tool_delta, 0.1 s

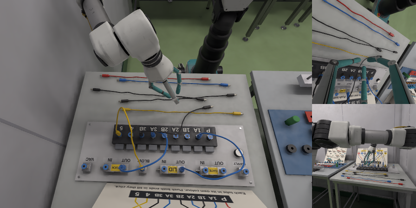R 59 541 291, 36 93 -4, 92 -36 -16, 24, tips 0 -19 200, 16 9 200, -16 9 200. Base. Camera 654, -1 90 43, 100 1 0

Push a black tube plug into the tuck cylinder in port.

R508520518490509519498t500500499i500499499m501499500 B500500500
